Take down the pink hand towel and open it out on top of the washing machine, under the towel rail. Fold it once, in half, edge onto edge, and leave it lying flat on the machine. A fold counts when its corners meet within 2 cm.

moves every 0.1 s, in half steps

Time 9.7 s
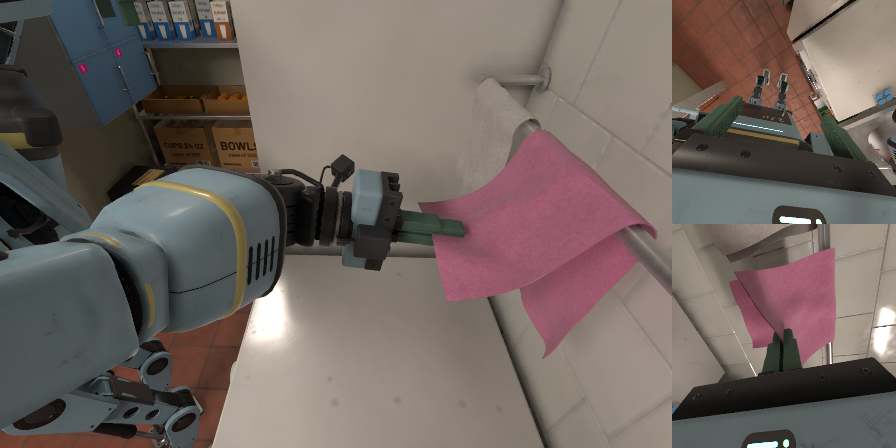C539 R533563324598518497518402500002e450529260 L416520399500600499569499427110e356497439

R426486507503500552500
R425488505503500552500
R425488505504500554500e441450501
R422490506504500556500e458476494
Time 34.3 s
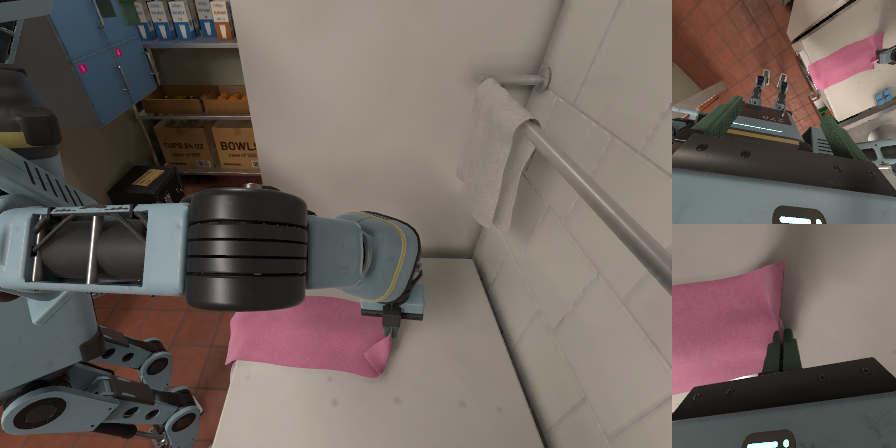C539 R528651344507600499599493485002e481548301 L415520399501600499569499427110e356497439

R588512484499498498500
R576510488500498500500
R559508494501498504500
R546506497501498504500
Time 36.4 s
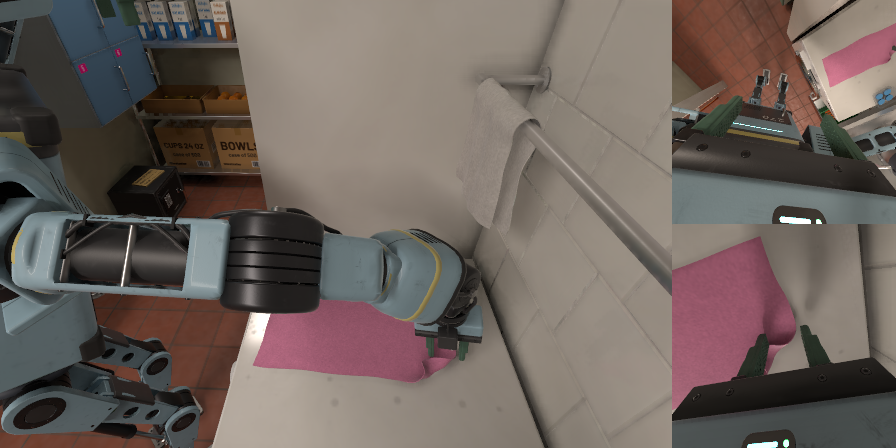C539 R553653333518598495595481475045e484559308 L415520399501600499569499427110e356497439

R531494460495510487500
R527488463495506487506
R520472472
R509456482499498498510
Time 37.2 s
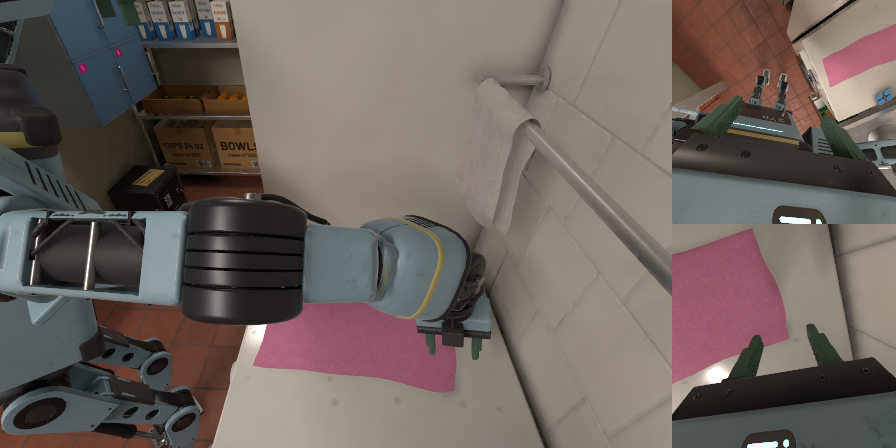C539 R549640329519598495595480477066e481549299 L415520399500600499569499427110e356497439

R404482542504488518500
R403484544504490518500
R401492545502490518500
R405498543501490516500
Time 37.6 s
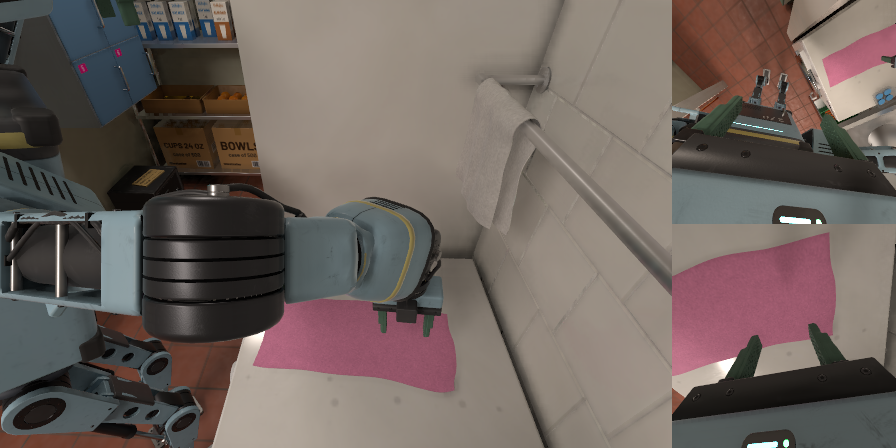C539 R527637339507600499599493485066e478543293 L415520399500600499569499427110e356497439

R409504542502490512500
R416510540501492510503
R435510531501494508500
R457506521500496506500
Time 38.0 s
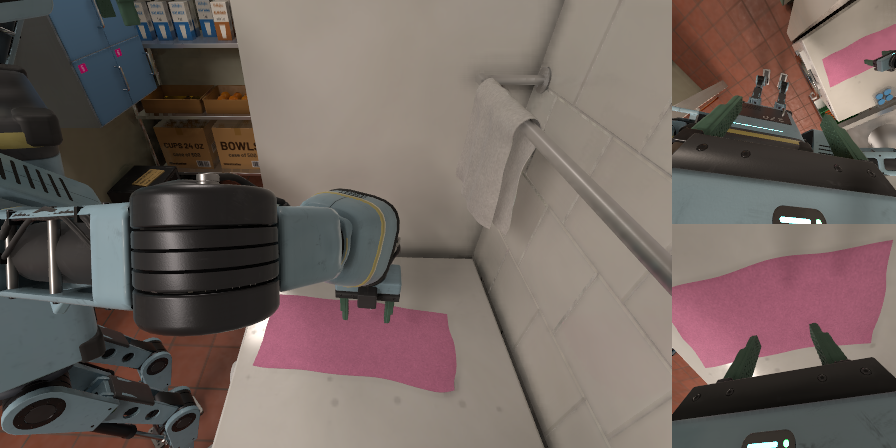C539 R511639346501600500600499491069e477540292 L415520399501600499569499427110e356497439

R479502512
hold
hold
hold
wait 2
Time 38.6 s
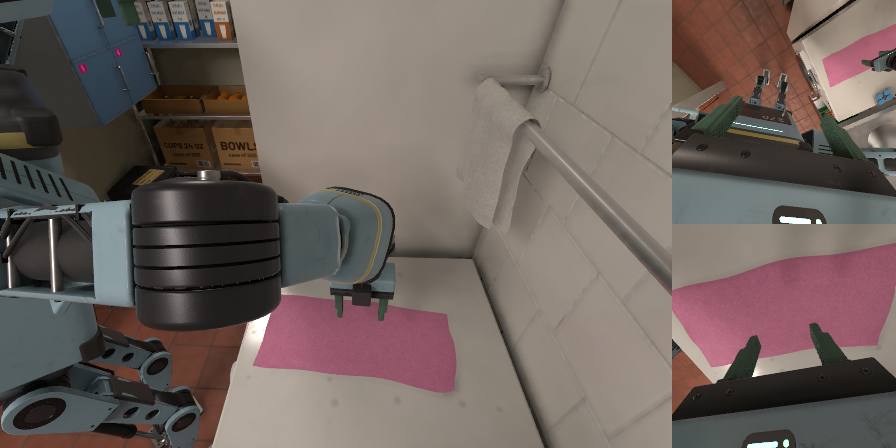C539 R510639347500600500600500491069e477540293 L415520399501600499569499427110e356497439

R498516501
R498534501500502500500
R498550501500504500500
R500500500500500500500
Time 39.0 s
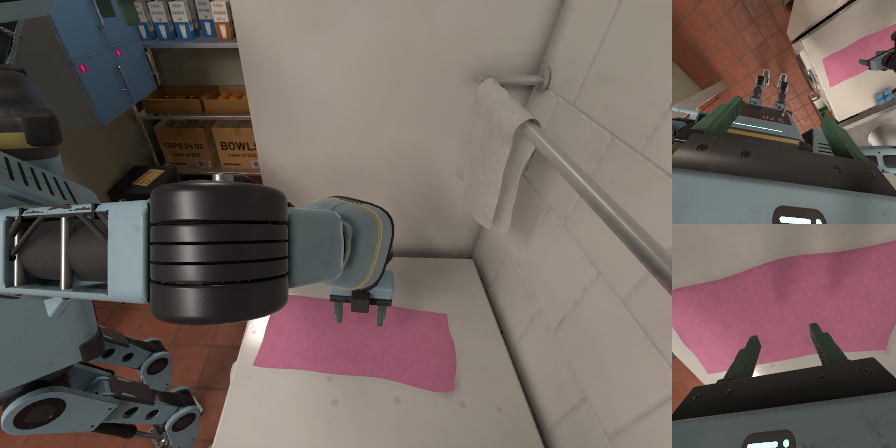C539 R509645347500600500599500489069e479543296 L415520399501600499569499427110e356497439

hold
hold
hold
hold
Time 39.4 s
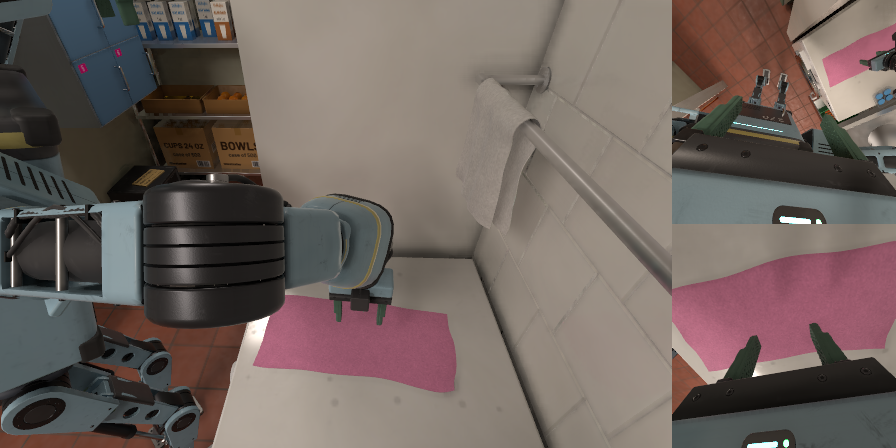C539 R509642347500600500600500490069e478542294 L415520399501600499569499427110e356497439

R503502501
R500512500 L501500504
R498524501500502500500 L505500507
R498538501 L510500511
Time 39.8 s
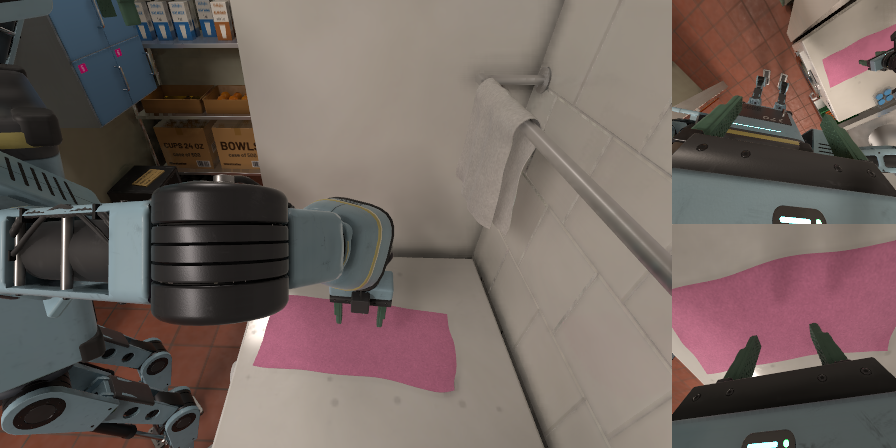C539 R509645347500600499599500490069e479543296 L416520400501600499568499427110e356497439

R499546503502502499500 L513500514
R499542503 L512500517
R499532503500502500500 L512500515
R500522500 L508500512
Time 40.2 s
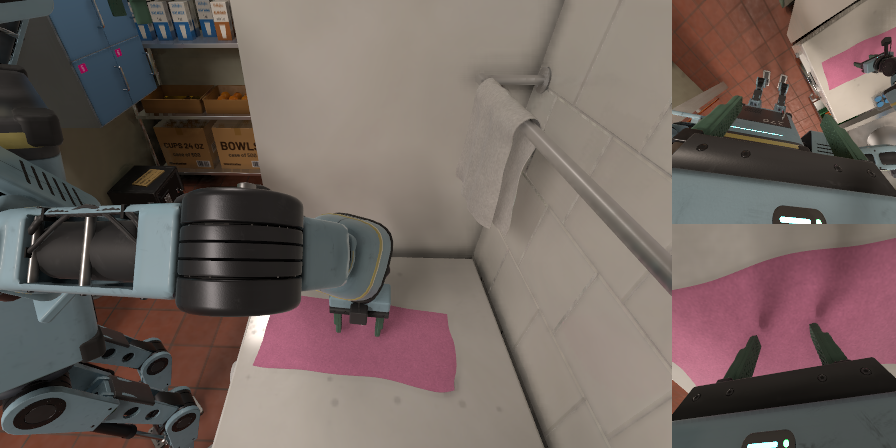C539 R509654348500600500599500488069e480547299 L419520403501600499569499427110e358498439

R500516500 L507500508
R500508500 L504500505
hold
hold
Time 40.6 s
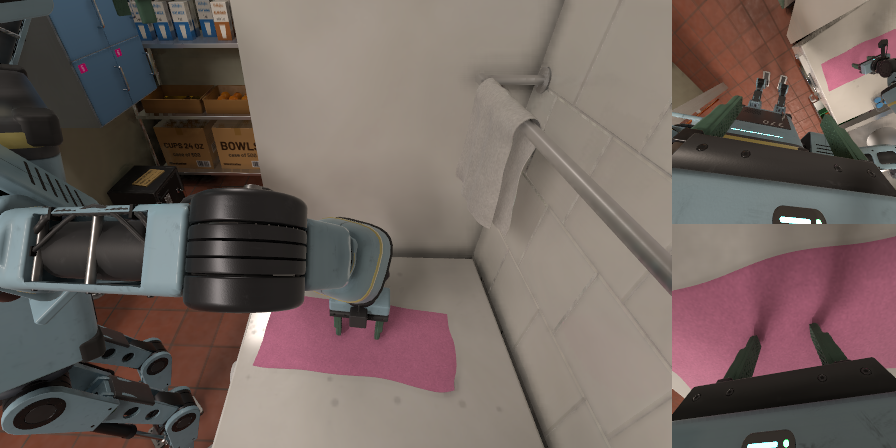C539 R509656348500600500599500488069e481548300 L419520404501600499569499427110e358498440

hold
R500502500
R500504500
R500506500
R500506500
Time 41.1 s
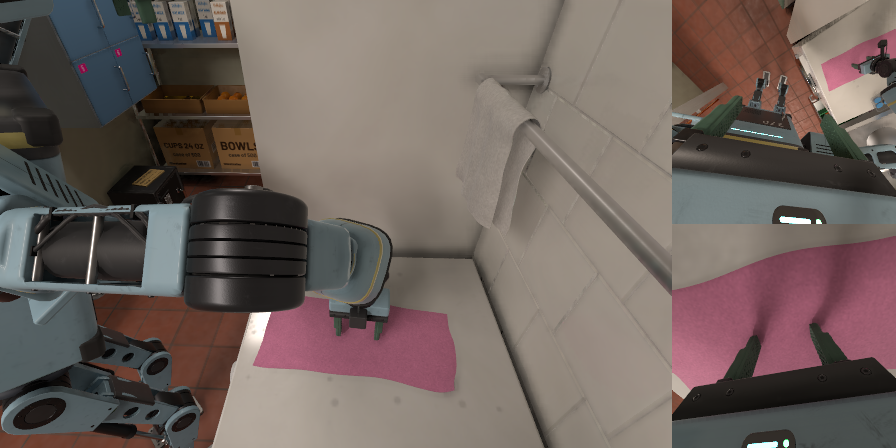C539 R509657348500600500599500488069e481548300 L419520404501600499569499427110e358498440

R500506500
R500506500500500500497
R500506500500500500496
hold
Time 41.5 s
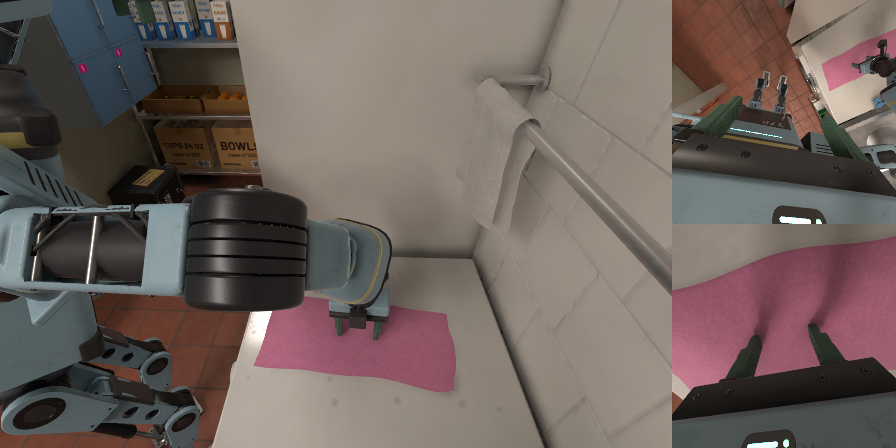C539 R509657348500600500599500488065e481548301 L419520404501600499569499427110e358498440

R501506497500500500490
hold
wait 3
R499504498
hold
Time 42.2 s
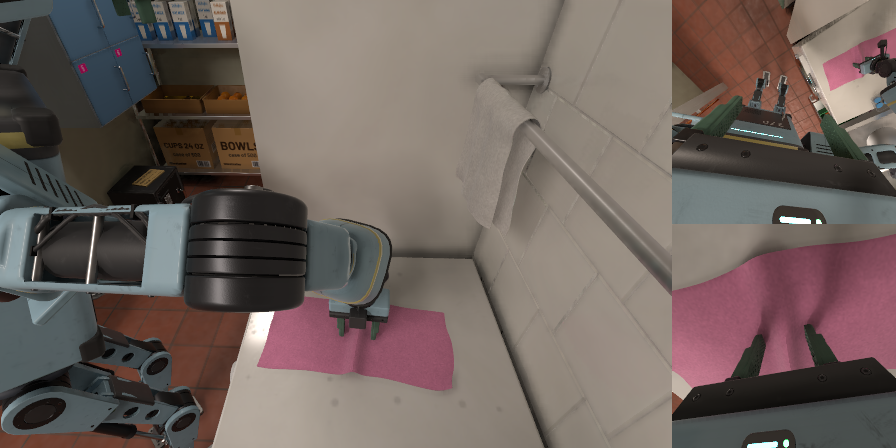C539 R509657348500600500599500488055e481548300 L419520404501600499569499427110e358498440

R501506497
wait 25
R499508498
hold
R501506497
hold
hold
hold
hold
hold
hold
hold
hold
hold
hold
hold
hold
R499508498
hold
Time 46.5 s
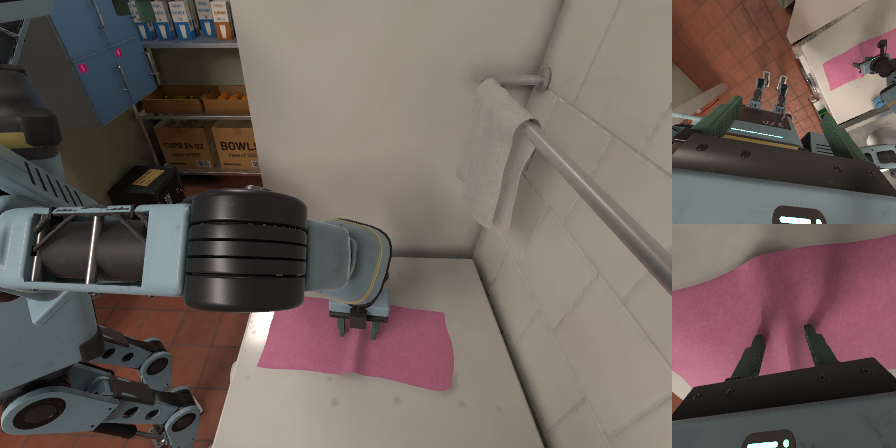C539 R509657348500600500599500488055e481548300 L419520404501600499569499427110e358498440

R501506497500500500490
R501506497500500500490
R499506498500500500490
hold
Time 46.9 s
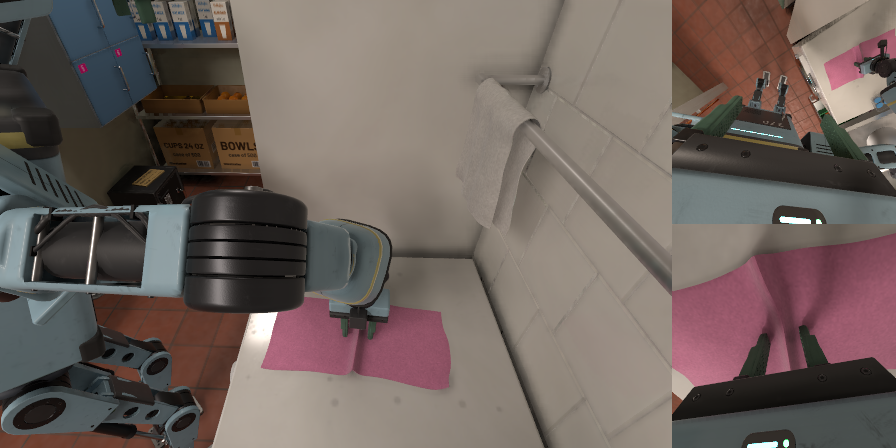C539 R509657348500600500599500488041e481548300 L419520404501600499569499427110e358498440

hold
hold
R499506498500500500490
R499508498500500500490
R501506497500500500496
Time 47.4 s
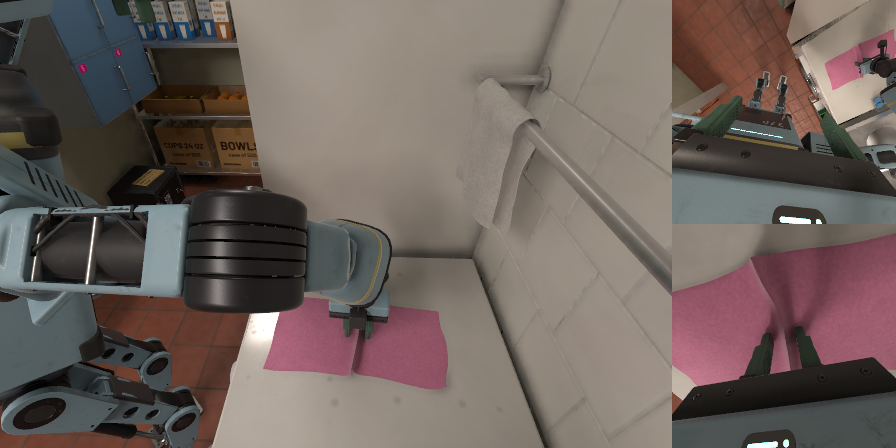C539 R509657348500600500599500488028e481548300 L419520404501600499569499427110e358498440

hold
hold
hold
hold
hold
hold
R499508498
hold
R501506497
hold
hold
hold
hold
hold
hold
hold
hold
R499508498
hold
R501506497
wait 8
R499508498
hold
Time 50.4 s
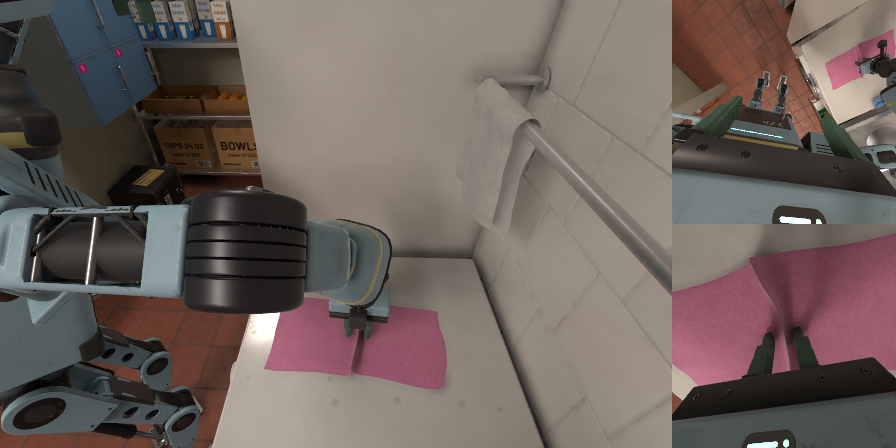C539 R509657348500600500599500488028e481548300 L419520404501600499569499427110e358498440

R499506498
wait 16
R501508497498500501490
R501506497500500500490
R499506498500500500490
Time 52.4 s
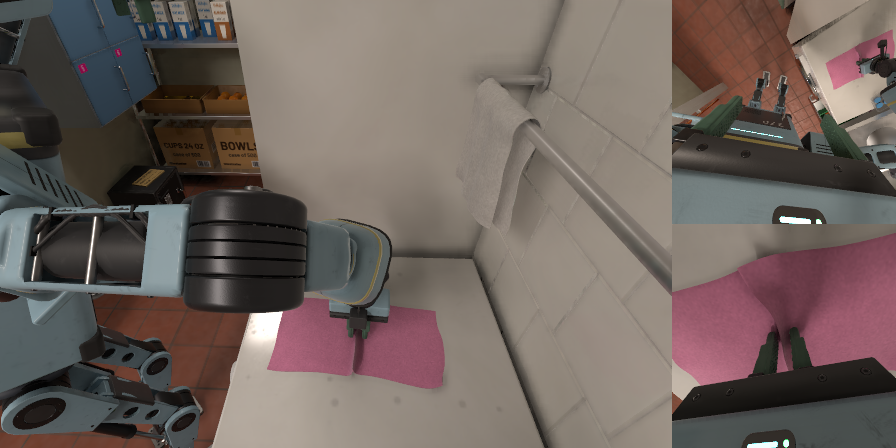C539 R509657348500600500599500488016e481548300 L419520404501600499569499427110e358498440

R499506498500500500495
hold
hold
R499506498500500500493
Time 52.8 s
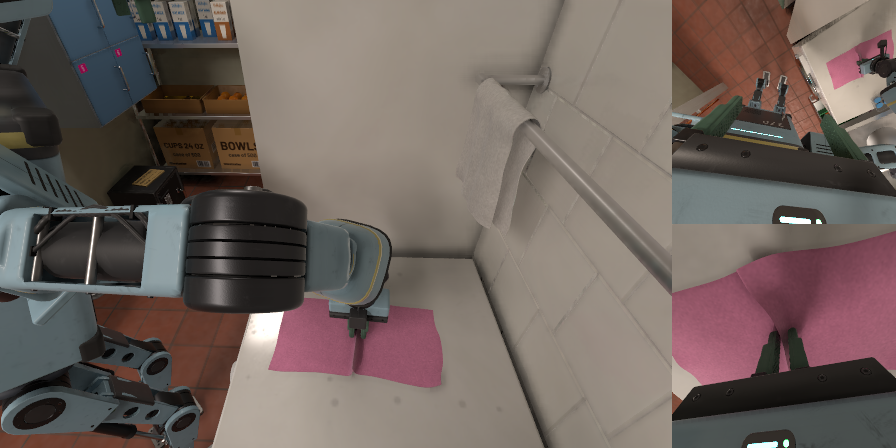C539 R509657348500600500599500489007e481548300 L419520404501600499569499427110e358498440

R499506498500500500493
R499506498498500501495
hold
hold
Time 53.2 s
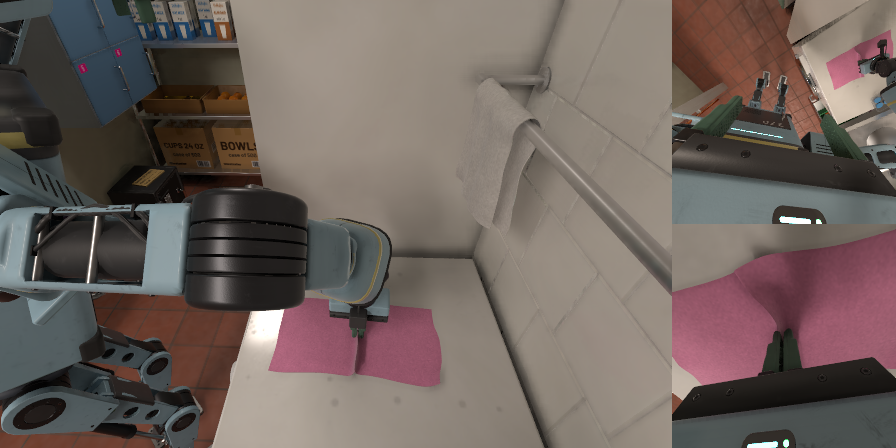C539 R509657348500600500599500489002e481548301 L419520404501600499569499427110e358498440

hold
R499508498
hold
R499506498
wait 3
R499500498
R499492498
R500476500
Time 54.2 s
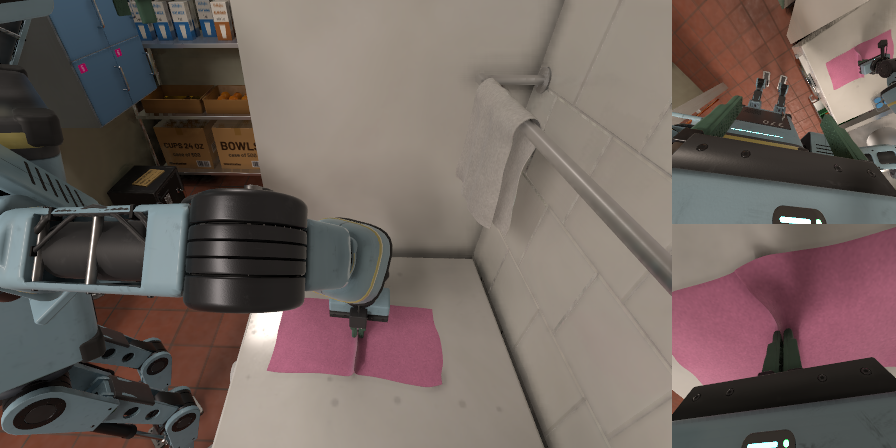C539 R509656348500600500599500489002e481548300 L419520404501600499569499427110e358498440

R500462500
R500450500501500502500
R500440500
R498432501
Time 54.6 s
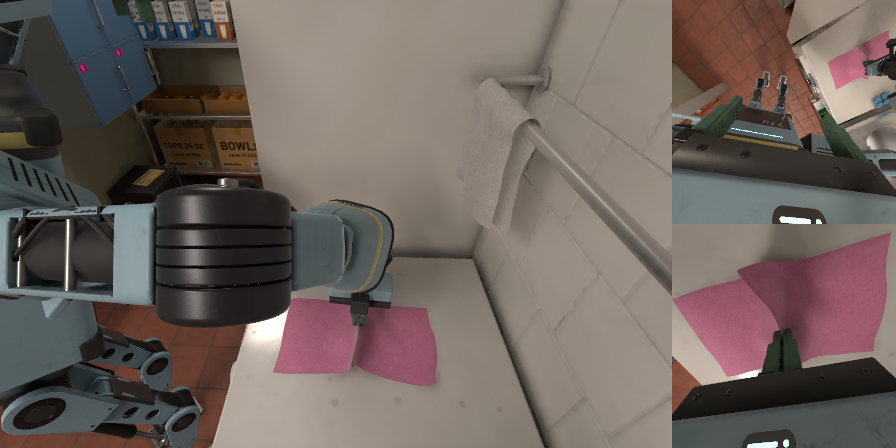C539 R509644348500600500599500489002e479543295 L419520404501600499569499427110e358498439

R496426501
R494422502500500500500
R494422502
R492420503
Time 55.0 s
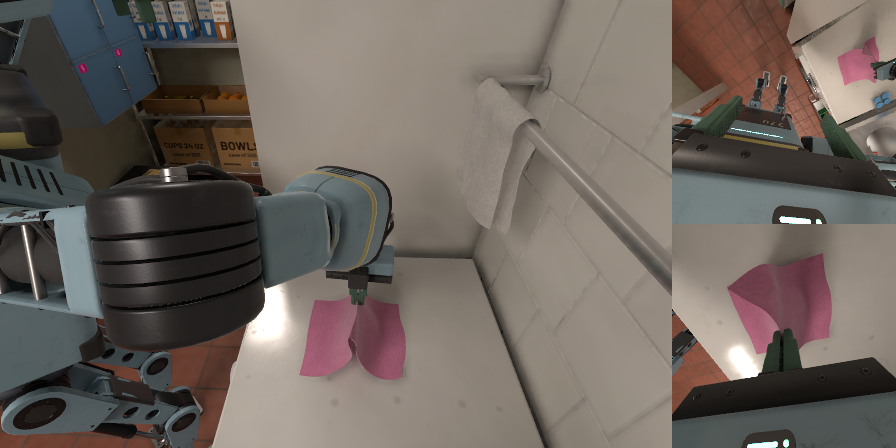C539 R508626348500600500599500489002e475537289 L419520404501600499569499427110e358498440

R489422504500498500500
R477428508
R465436510498498501500
R454446514499496503500
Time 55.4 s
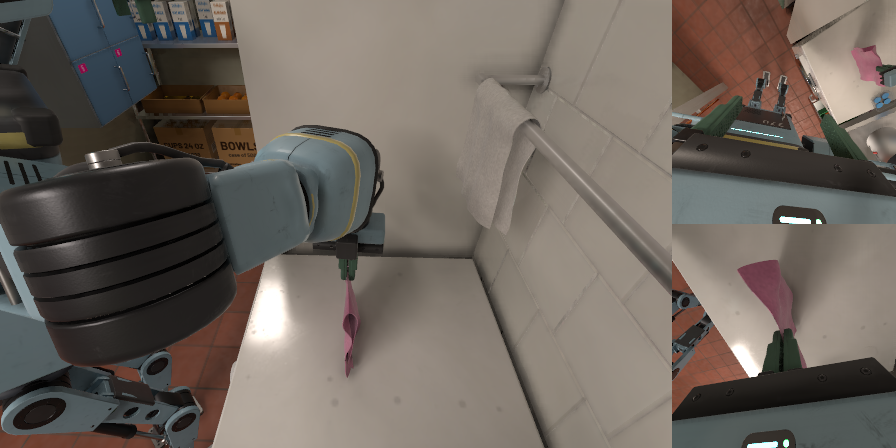C539 R502611350500600500600500490002e471532285 L419520404501600499569499427110e358498440

R443458518
R431470520501496502500
R426478524499496503500
R422488525499496504500
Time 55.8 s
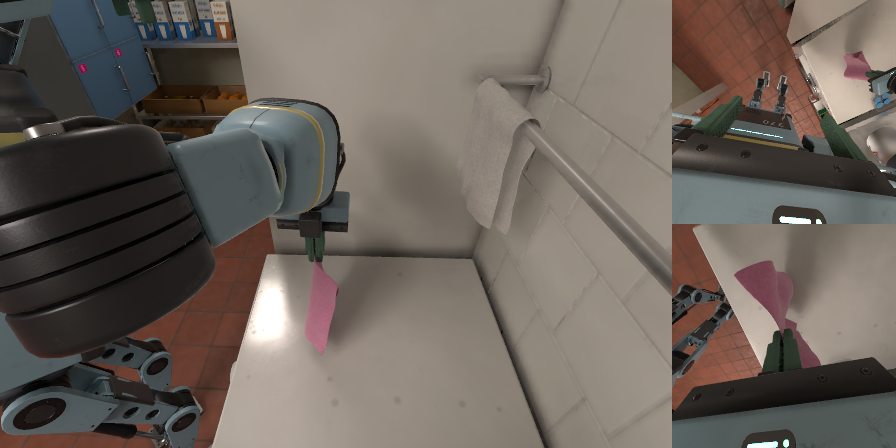C539 R489605354499600500600501493002e468528284 L419520404501600499569499427110e358498440

R419494528500496506500
R419500528501496508500
R420504526501496508500
R421508523501498508500
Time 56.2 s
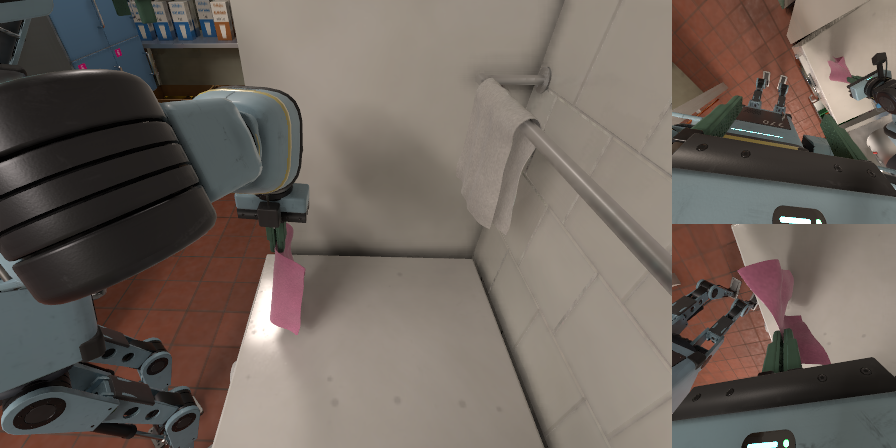C539 R470605360494600500600506496002e467523288 L419520404501600499569499427110e358498439

R422508520501498508500
R424512518501498508500
R429514514501500510500
R430514512501500510500
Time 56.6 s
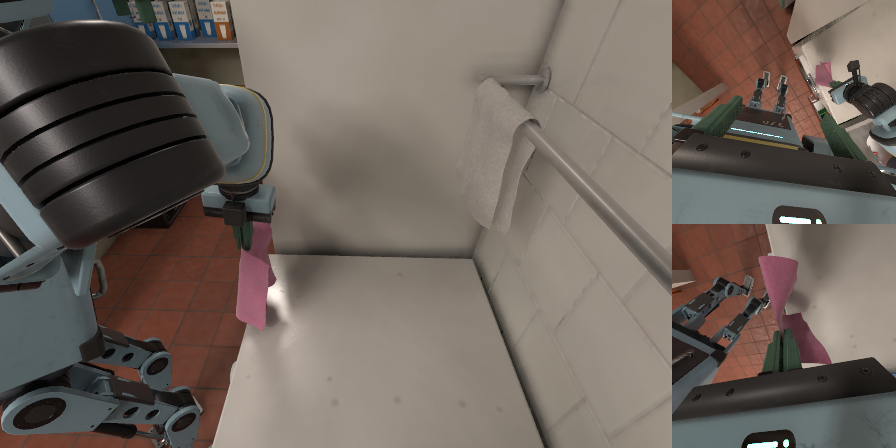C539 R453608364488599500599512496002e468520294 L419520404501600499569499427110e358498439

R434514510501500508500
R444512509500500506500
R454510507500500506500
R468506505502500506500
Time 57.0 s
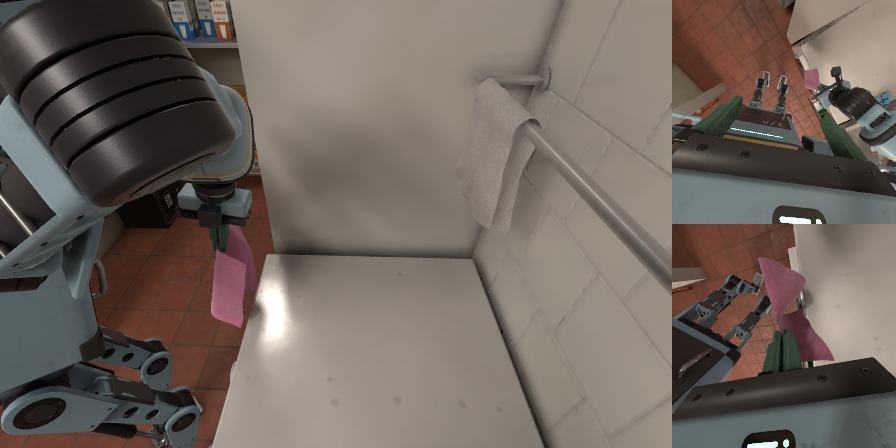C539 R442610366483599500599517496002e468518301 L419520404501600499569499427110e358498439

R482504502
R492502501
hold
hold
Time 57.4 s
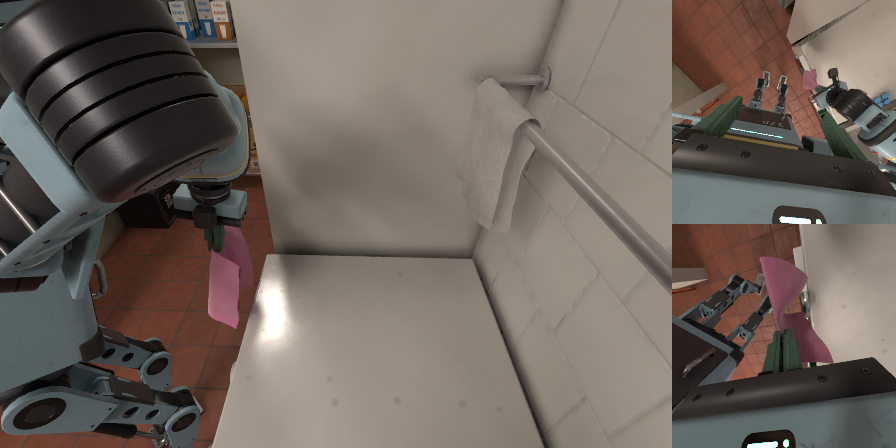C539 R440610366483598501598517496002e468517302 L419520404501600499569499427110e358498440

hold
hold
hold
hold
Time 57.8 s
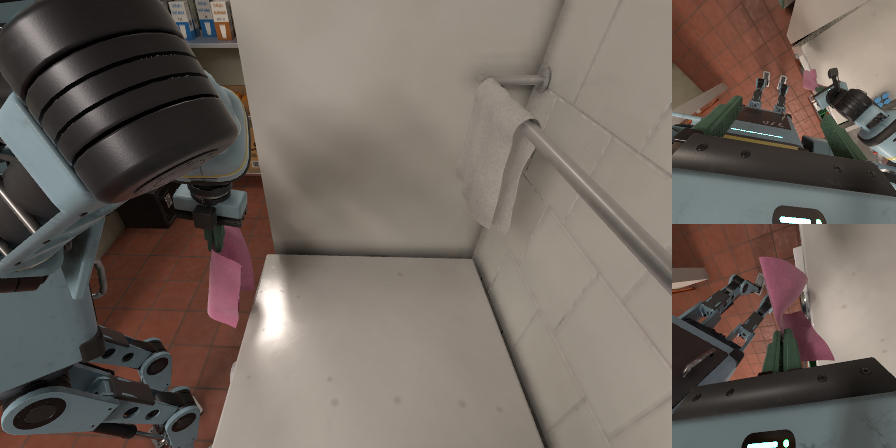C539 R440611366482598501598518496002e468517302 L419520404501600499569499427110e358498440

hold
hold
hold
hold
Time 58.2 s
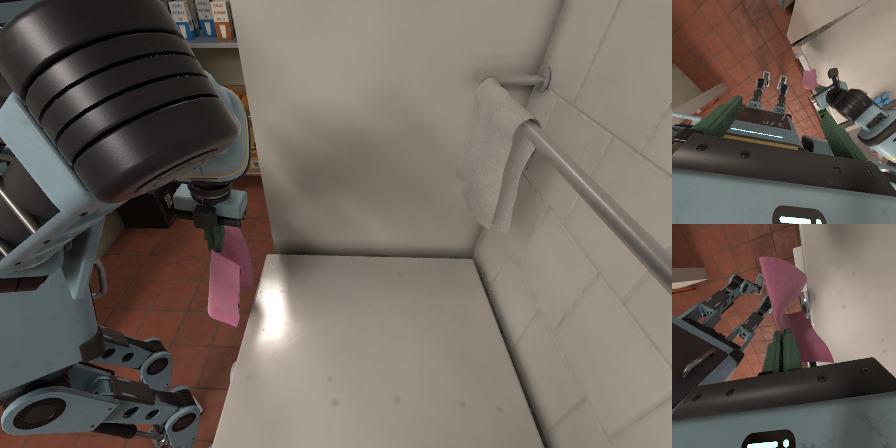C539 R440610366483598501598518496002e468517302 L419520404501600499569499427110e358498440

hold
hold
hold
hold
R499500504499500498500
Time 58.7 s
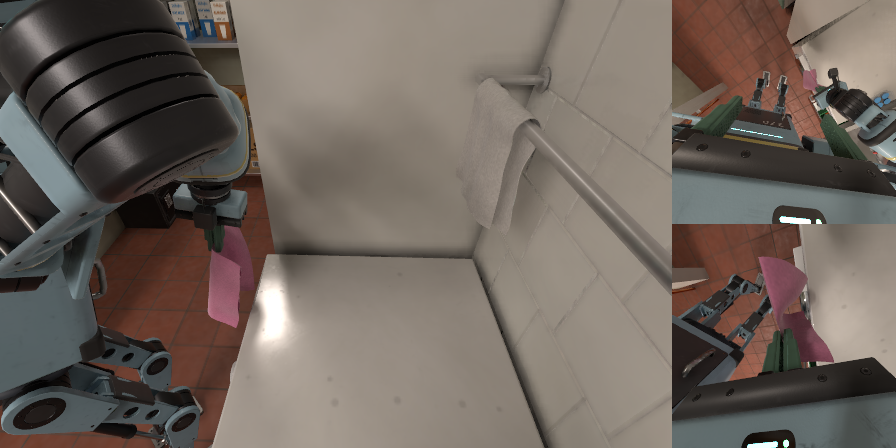C539 R440611366483598501598517496002e468517302 L419520404501600499569499427110e358498440

R500500513500500494500e500494519
R500498523500500487500e501492534
R502498529500498481500e500490544
R502498535500500475500e497486558
